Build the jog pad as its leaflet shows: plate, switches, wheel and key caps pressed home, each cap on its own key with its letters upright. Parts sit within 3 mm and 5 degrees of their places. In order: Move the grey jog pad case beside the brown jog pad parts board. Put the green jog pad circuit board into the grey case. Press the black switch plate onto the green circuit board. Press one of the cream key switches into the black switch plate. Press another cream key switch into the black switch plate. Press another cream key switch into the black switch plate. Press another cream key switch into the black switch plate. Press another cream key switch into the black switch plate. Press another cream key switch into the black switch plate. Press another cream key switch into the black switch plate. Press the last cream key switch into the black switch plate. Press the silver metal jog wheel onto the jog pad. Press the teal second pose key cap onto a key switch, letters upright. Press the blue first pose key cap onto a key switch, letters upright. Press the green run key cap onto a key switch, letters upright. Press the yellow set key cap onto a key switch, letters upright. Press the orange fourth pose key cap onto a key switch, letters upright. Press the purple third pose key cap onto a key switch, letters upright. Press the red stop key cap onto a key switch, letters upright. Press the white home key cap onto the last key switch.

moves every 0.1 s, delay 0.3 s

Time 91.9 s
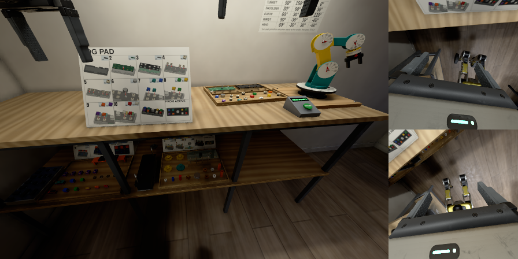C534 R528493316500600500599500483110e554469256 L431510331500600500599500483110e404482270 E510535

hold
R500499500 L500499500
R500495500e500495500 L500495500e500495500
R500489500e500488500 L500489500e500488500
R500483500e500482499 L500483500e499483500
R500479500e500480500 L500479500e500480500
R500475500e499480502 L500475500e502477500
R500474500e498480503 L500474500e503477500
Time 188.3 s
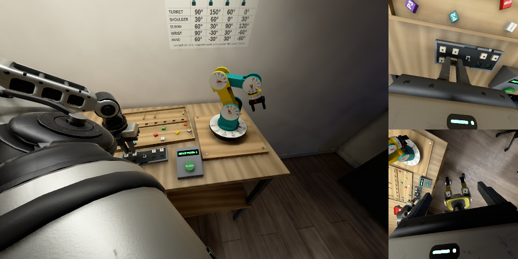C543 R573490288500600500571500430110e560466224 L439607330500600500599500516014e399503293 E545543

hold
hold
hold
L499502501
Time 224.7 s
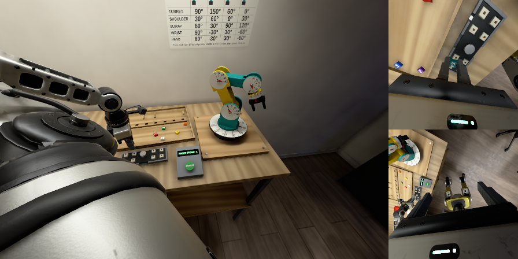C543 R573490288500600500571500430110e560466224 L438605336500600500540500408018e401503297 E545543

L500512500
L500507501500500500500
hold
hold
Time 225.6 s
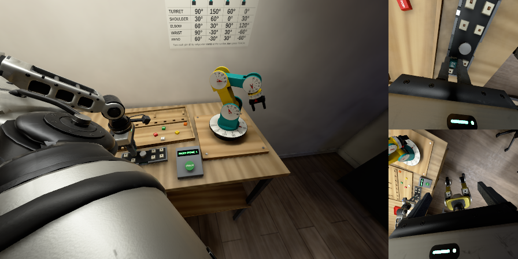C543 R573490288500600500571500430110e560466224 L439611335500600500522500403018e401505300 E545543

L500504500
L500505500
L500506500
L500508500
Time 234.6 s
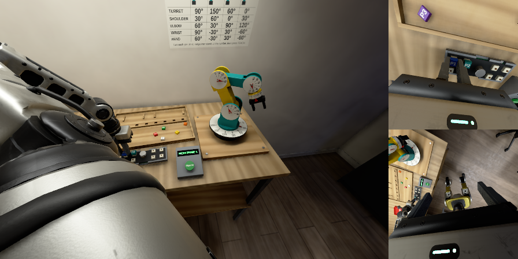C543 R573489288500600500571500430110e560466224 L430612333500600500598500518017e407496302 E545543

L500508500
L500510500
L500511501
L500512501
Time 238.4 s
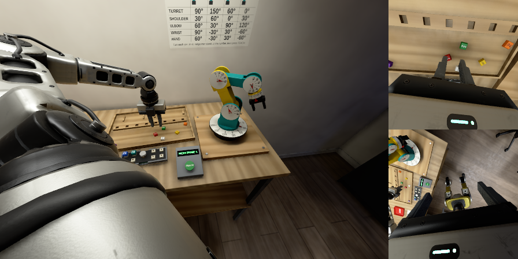C543 R573489288500600500571500430110e560466224 L458606373500600499600500504028e412524324 E545543

hold
hold
L499506500
L498511500
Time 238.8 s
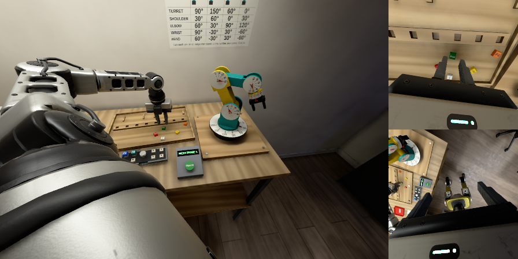C543 R573489288500600500571500430110e560466224 L462609378500600500600500502028e415533327 E545543

L499515500
L500515500
L500513499
L500510500
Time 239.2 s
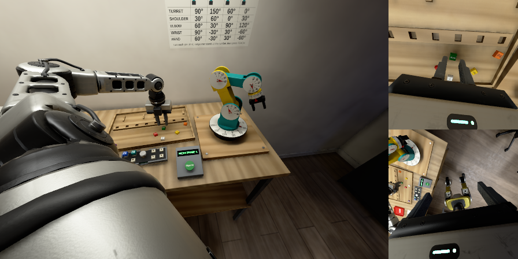C543 R573489288500600500571500430110e560466224 L462611378500600500600500502028e416534327 E545543

L500507500
L500504500
hold
hold
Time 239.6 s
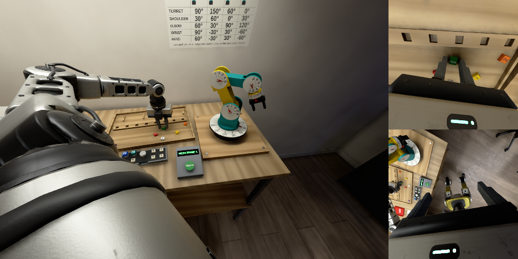C543 R573489288500600500571500430110e560466224 L462617378500600500600500502028e416536328 E545543

L500500500500500500481
hold
hold
hold
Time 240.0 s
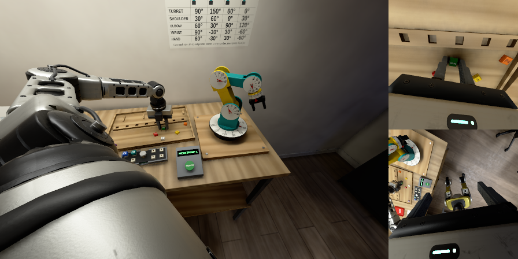C543 R573489288500600500571500430110e560466224 L462618378500600500600500502023e416537328 E545543

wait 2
L500493500
L500485499
L501475495500499500500
L502471487500498500500
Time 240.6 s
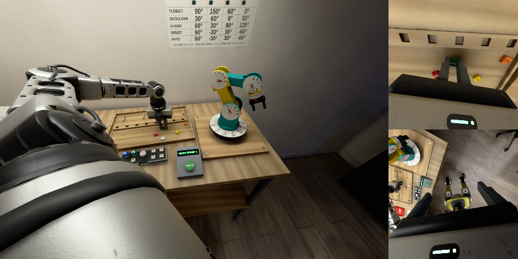C543 R573489288500600500571500430110e560466224 L462617378500600500600500502017e416536328 E545543

L503477473500497500500
L505488459499495500500
L506496446499493500500
L507499440499492500500e493470485
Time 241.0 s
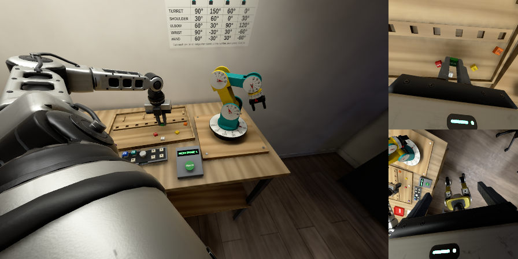C543 R573490288500600500571500430110e560466224 L462606373500600501600500505017e413527325 E545543

L507500443500492500500e494477486
L506501453500494500500
L504506469499496500500
L502511483
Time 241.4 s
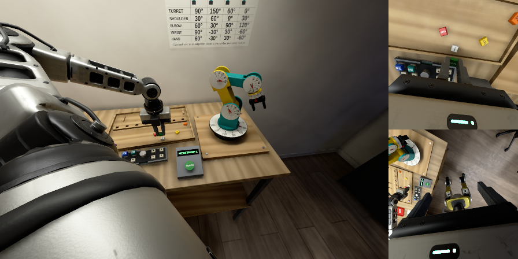C543 R573489287500600500571500430110e560466224 L465605349500600501599500516017e410514319 E545543

L501513493499499499500
L501512498
L500507500
hold
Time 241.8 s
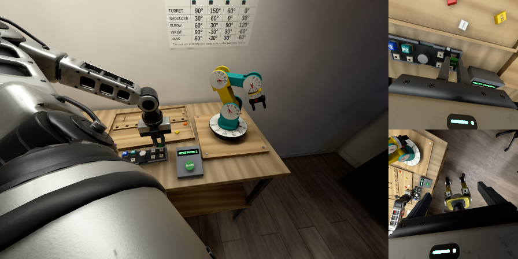C543 R573489288500600500571500430110e560466224 L466608340500600500598500519017e410512319 E545543

hold
L500500500
hold
L500502500
L499503500500499500500
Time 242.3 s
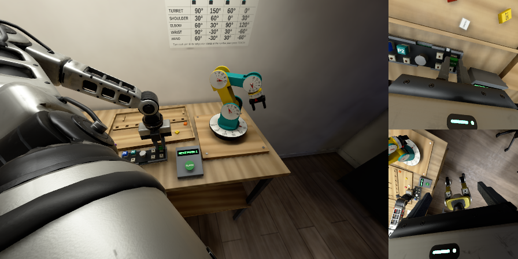C543 R573489288500600500571500430110e560466224 L466610340500600500598500520017e411514320 E545543

L499504501
L500504501
L500504500
L500505500
L500506500
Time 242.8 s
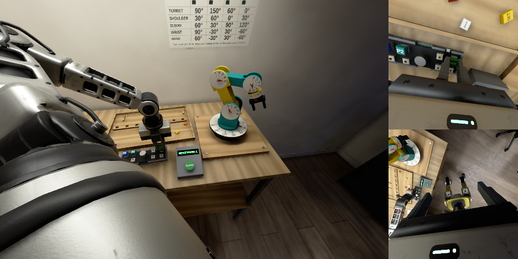C543 R573489288500600500571500430110e560466224 L466611340500600500598500520017e411515320 E545543

L500508500
L500510500
L500511500
hold
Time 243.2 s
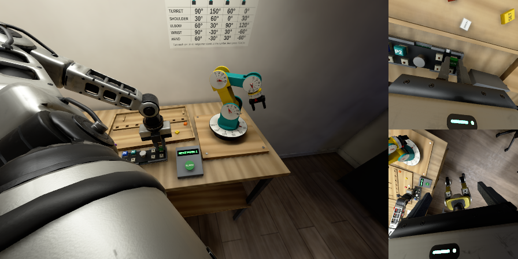C543 R573489288500600500571500430110e560466224 L466612340500600500598500520017e411515321 E545543

hold
L499505500
L499500500
L500498500
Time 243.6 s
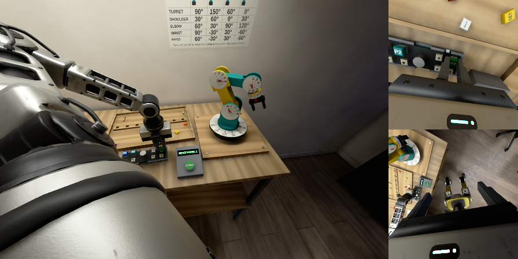C542 R573489288500600500571500430110e560466225 L466613341500600501598500520017e411516321 E545543

hold
hold
L500500500
hold
